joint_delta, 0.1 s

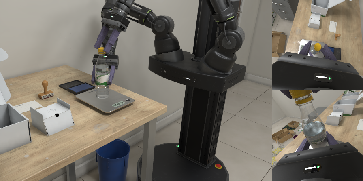R joints -111 -50 -117 128 -3 -11 -76, 582 -111 98, 71 57 -43, 62 -78 0, 61. L joints -73 42 -40 88 -13 42 43, 569 -121 239, 56 -5 -83, -6 -100 2, 53. Torso joints 594. Camera 1304 722 535, -69 -61 -40, -67 74 4

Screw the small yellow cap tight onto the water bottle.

R501500500500500500500492 L469617441377524645692500
